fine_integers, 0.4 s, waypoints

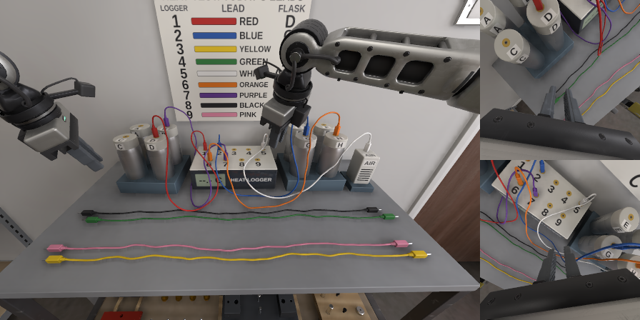R 534 -112 1001, 37 3 -93, 69 -67 26, 17. L 489 305 977, 31 -17 -93, -84 -51 -19, 17. Base. Head -3 31. Camera 130 -4 1193, 85 -4 -52, -4 -100 0
53435,-11193,100114,27097,12066,5366,1690,48854,30489,97667,-26605,15451,-5638,1690,0,0,0,-445,5496

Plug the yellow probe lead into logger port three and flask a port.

45306,-23285,97773,24492,15003,729,1690,43262,33635,94264,-24072,17305,-1191,1690,-8,5,4,-417,5509
